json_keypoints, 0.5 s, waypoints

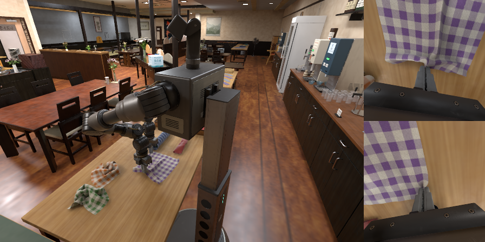R 434 -82 13, 0 0 -100, 98 19 0, 2. L 307 126 43, 0 0 -100, -100 3 0, 2. Base. Camera -363 745 841, 48 -76 -45, -84 -54 0
{"right": {"points": [433.9, -81.6, 133.3, 423.0, -83.8, 13.3, 444.8, -79.6, 13.3]}, "left": {"points": [307.9, 125.9, 162.5, 296.6, 126.4, 42.5, 318.3, 125.7, 42.5]}, "base": [0.0, 0.0, 0.000]}

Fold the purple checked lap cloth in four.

{"right": {"points": [434.3, -81.8, 132.2, 424.5, -83.6, 12.2, 444.1, -79.9, 12.2]}, "left": {"points": [315.2, 133.3, 187.2, 304.3, 133.9, 67.3, 324.9, 133.3, 67.2]}}
